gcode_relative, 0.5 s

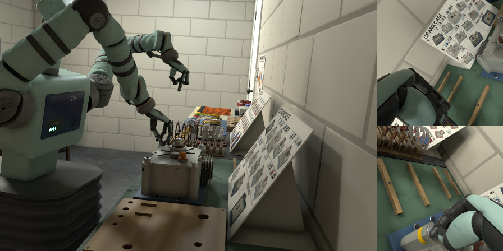R 358 168 982, 0 1 -100, 83 56 1, 0, tips 10 43 99, 17 33 99, 1 53 107. L 357 358 1143, 0 0 -100, -98 20 0, 0, tips 18 -37 67, 14 -40 105, 5 -37 62. Camera 742 -871 1241, -26 95 -18, 96 28 6

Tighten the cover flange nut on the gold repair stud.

T1 G91 G1 X2.5 Y1.4 Z0.4 A-0.1 B0.1 C0.0 S10.0
T1 M100 (thumb) -3.1 -30.4 11.9
T1 M100 (index) 1.6 22.4 7.3
T1 M100 (middle) -0.5 13.9 4.5
T2 G91 G1 X2.5 Y1.0 Z-0.7
